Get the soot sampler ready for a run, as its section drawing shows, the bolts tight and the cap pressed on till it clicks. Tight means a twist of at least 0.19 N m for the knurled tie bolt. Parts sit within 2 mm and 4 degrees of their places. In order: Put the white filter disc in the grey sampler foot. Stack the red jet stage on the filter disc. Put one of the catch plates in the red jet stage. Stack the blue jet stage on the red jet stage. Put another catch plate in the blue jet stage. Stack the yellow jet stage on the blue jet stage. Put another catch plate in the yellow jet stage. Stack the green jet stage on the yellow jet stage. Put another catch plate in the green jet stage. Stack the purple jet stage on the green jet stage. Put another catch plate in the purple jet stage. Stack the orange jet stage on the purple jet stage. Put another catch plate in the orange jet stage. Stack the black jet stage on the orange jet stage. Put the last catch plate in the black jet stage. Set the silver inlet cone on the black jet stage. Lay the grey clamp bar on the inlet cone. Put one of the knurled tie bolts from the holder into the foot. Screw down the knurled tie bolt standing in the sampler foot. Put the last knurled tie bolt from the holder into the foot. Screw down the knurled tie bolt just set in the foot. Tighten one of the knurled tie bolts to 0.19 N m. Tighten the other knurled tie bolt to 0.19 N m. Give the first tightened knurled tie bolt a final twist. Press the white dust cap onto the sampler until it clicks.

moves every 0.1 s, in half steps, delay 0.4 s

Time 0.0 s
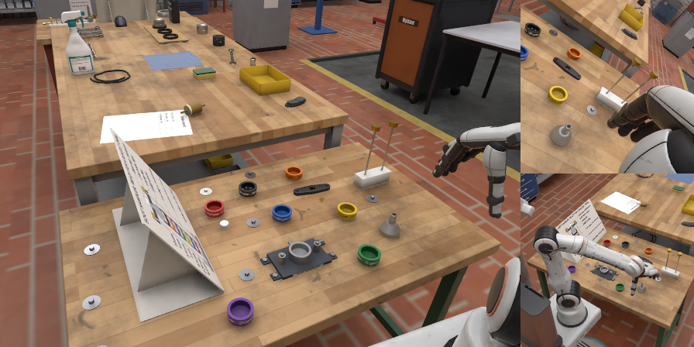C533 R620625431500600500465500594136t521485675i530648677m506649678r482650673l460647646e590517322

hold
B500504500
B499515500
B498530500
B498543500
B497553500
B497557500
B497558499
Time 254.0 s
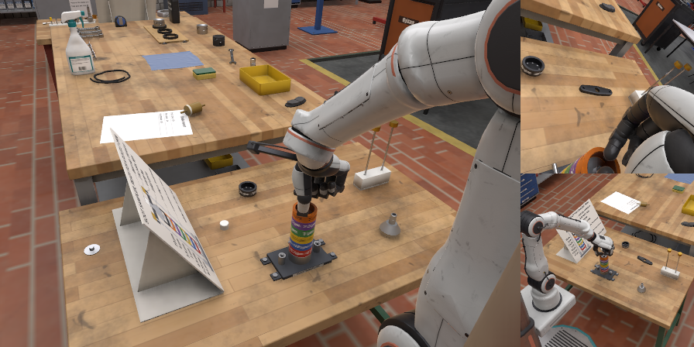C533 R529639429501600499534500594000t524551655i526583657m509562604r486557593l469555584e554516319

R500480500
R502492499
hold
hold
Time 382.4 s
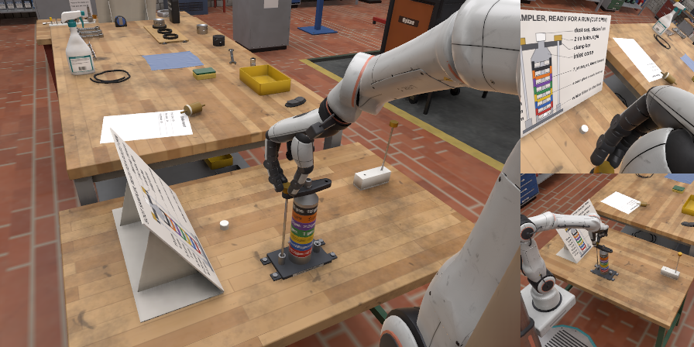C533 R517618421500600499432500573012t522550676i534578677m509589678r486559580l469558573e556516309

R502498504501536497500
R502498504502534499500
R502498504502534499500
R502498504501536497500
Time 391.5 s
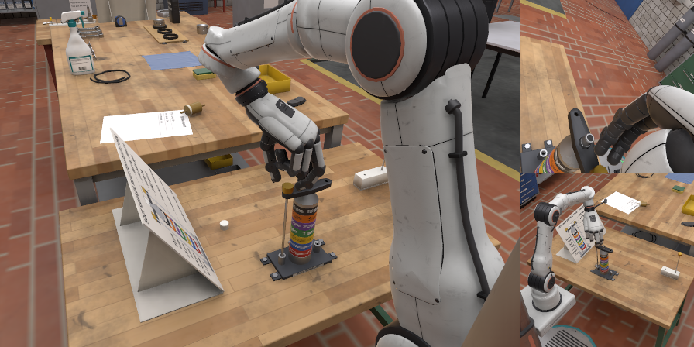C533 R517615427500600499596500473033t521539676i534594678m509594678r486557594l469555584e537523345

R501498497500462500500
R501496497501464502500
R499498498503464501500
R501498497503462501500
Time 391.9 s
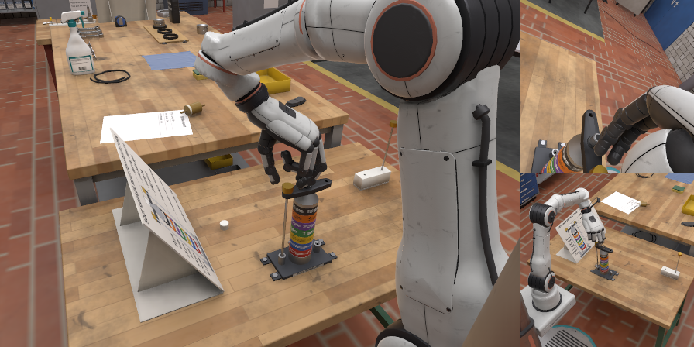C533 R517615427500600499600500501033t521539676i534594678m509594678r486557594l469555584e540520339

R501498497500464500500
R501496497500464500500
R499498498501462502500
R501498497503462501500
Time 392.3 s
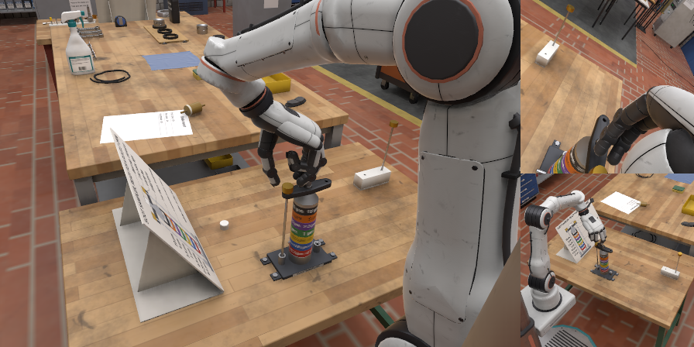C533 R516615426500600499596500530033t521539676i534594678m509594678r486557594l469555584e544518331

R501498497502462499500
R501498497500464500500
R501498497501464502500
R504498498501462502500
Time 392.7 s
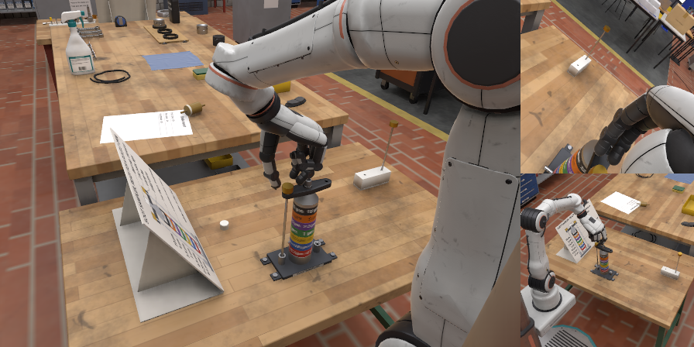C533 R515615425500600499583501555033t521539676i534594678m509594678r486557594l469555584e549516324

R503498496501462502500
R501498497501464502500
R501498497501464502500
R504498498501462502500
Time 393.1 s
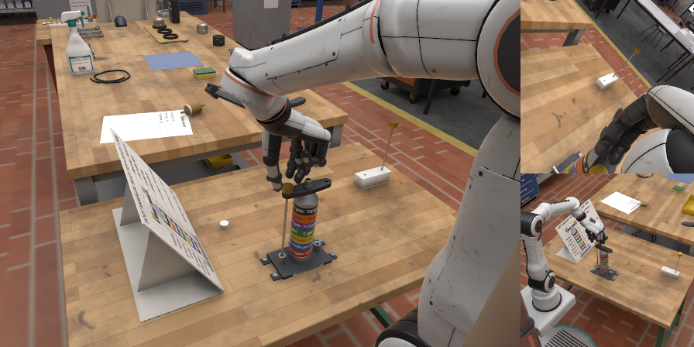C533 R515615425501600499564500577033t521539676i534594678m509594678r486557594l469555584e555516317

R504498498503462501500
R501496497503462501500
R501498497501464502500
R502498499501464502500
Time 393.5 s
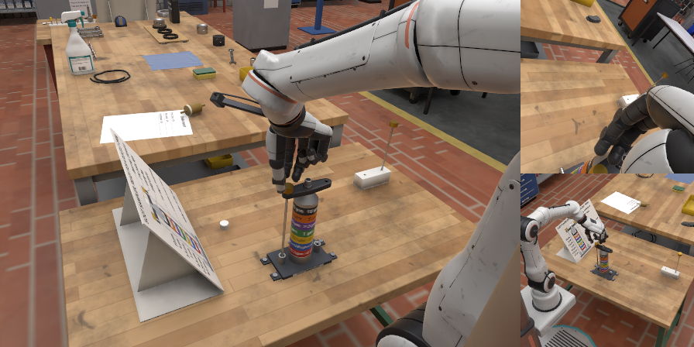C533 R515615424501600499540501592033t521539676i534594678m509594678r486557594l469555584e559516310

R504500498498464501500
R503498496498464501500
R504498498501462502500
R504498498501464502500
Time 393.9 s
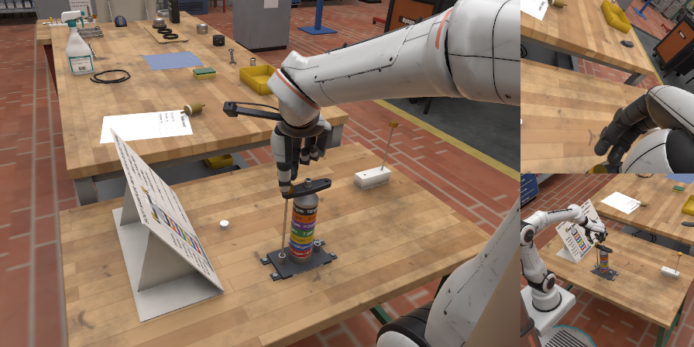C533 R515615423501600500512500599033t521539676i534594678m509594678r486557594l469555584e562517304

R504500498499466503500
R502500499499464503500
R502500499501464502500
R502498499501462502500
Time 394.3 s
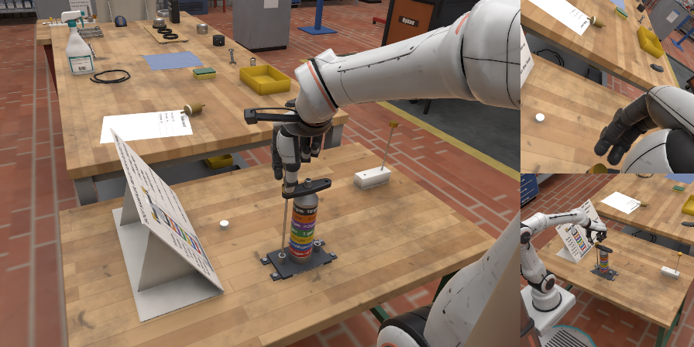C533 R516615422501600500483500599033t521539676i534594678m509594678r486557594l469555584e561517301

R502498499499462503500
R502498499499462503500
R501500497498464501500
R502502499498464501500
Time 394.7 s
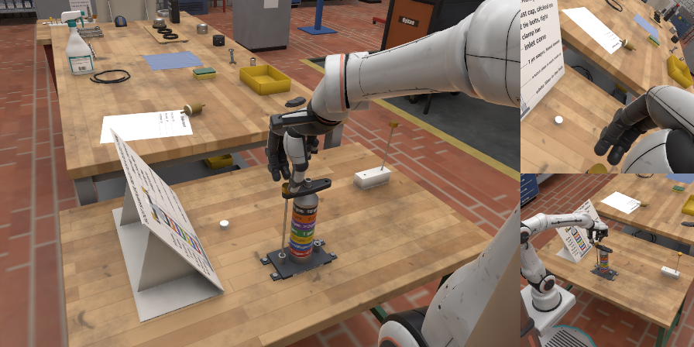C533 R517615422501600500457500590033t521539676i534594678m509594678r486557594l469555584e559517301

R502506499498462501500
R504506498498462501500
R504506498498462501500
R502506499498464501500
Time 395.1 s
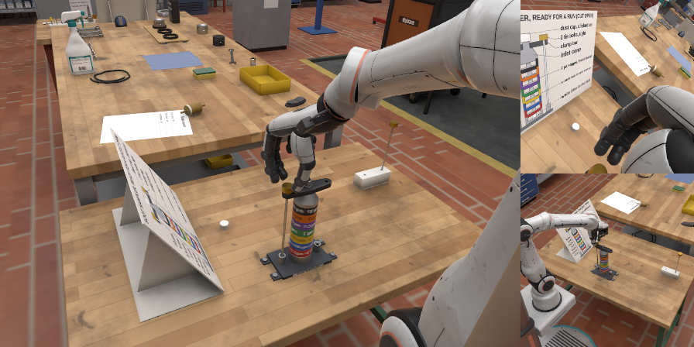C533 R517615421501600501433500574033t521539676i534594678m509594678r486557594l469555584e557516305

R502506499498464501500
R504506498498462501500
R504506498497464499500
R502506499497470499500
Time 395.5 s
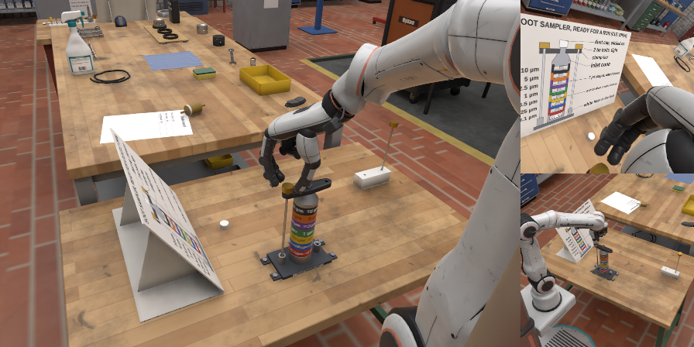C533 R518616421501600501415500552033t521539676i534594678m509594678r486557594l469555584e556516313

R502504499497480499500
R502502499498488501500
hold
hold
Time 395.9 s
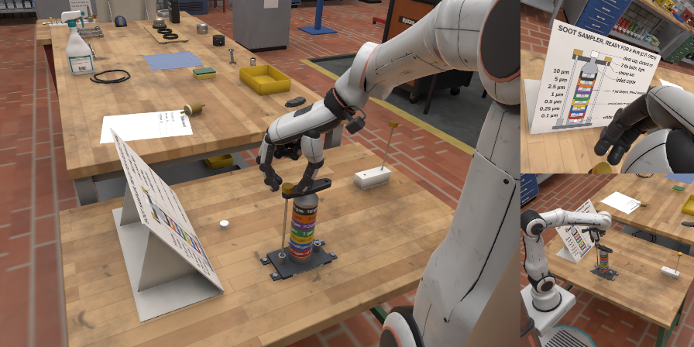C533 R519617421500600502404500527033t521539676i534594678m509594678r486557594l469555584e555516322

hold
Rt500503501i500495500m500495500
hold
Rt500504500i500495500m500495500
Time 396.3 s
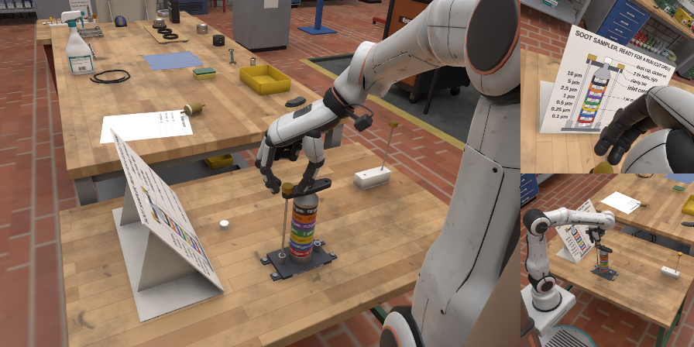C533 R519618421500600501401500516033t521539676i534594678m509594678r486557594l469555584e555516326

Rt500505500i500495500m500499500
Rt500505500i500495500
Rt500504500i500495500
Rt500505500i500495500
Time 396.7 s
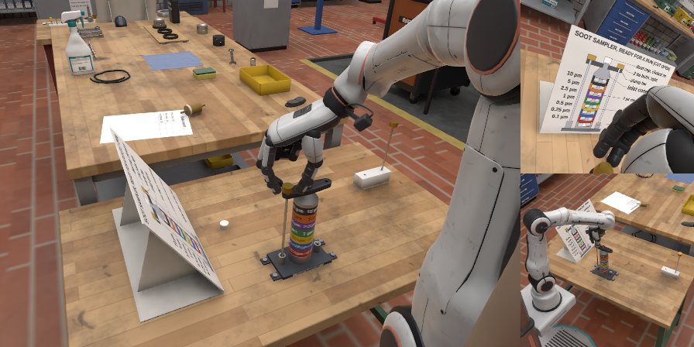C533 R519618421500600501401500517027t522541677i534589678m509590678r486557594l469555584e555516326

Rt500501500i500495500
Ri500494500
Ri500494500
Ri500493499
